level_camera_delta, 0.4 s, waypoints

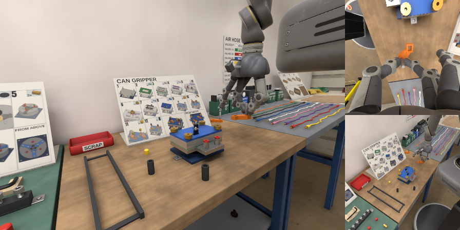R 255 108 536, -2 100 5, -37 -6 93, 3, tips 0 -15 175, 30 95 176, 0 12 178, -30 94 176. Base. Camera 241, -1 22 98, 100 6 0

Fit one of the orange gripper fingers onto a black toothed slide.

R388481491500488501497t500517492i500500500m500472485r500500500 B500500500
